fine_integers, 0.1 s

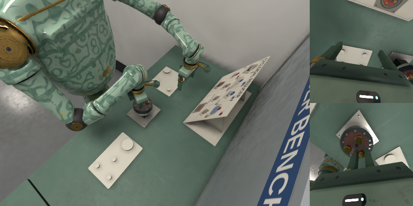R 333 -43 116, 0 0 -100, 76 -65 0, 19. L 493 186 111, 0 0 -100, -27 -96 0, 108. Base. Camera 582 -405 806, -22 49 -84, 91 41 -1
33320,-4308,11606,-28518,-13174,1,1864,49349,18606,11120,31120,-4234,35,10765,0,0,0

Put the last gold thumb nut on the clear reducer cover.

33279,-4351,11664,-30794,-6201,8,946,49351,18618,11156,31114,-4220,14,10765,-4,1,0
